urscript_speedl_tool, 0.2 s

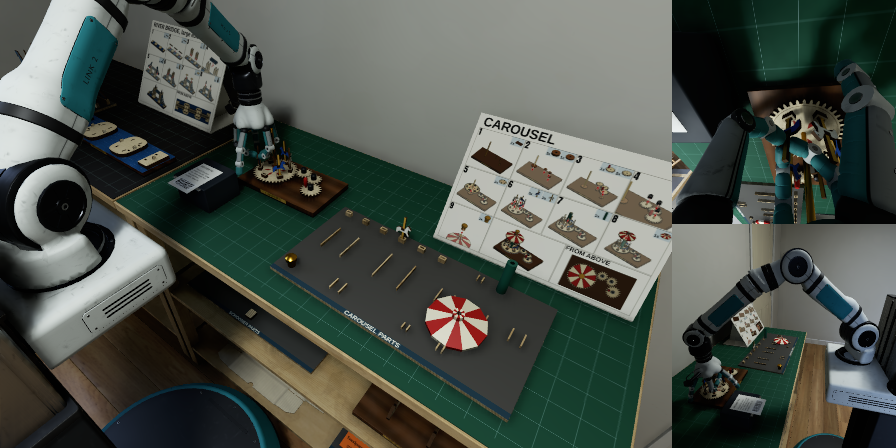R -207 571 954, 5 99 -15, 99 -6 -8, 6, tips 0 -11 132, 89 -29 145, 7 8 133, -8 9 134, -89 -29 145. Base. Camera 644, 1 65 76, 100 -1 0

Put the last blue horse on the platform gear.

speedl(in_tool([-0.004, 0.002, -0.031, 0.00, 0.00, 0.00]), a=5)
rq_move(231)
set_thumb([0.000, -0.020, 0.002])
set_index([0.046, -0.016, -0.025])
set_middle([0.007, 0.015, 0.004])
set_ring([-0.005, 0.010, 0.001])
set_little([-0.041, -0.015, -0.025])
set_base([0.000, 0.000, 0.00])
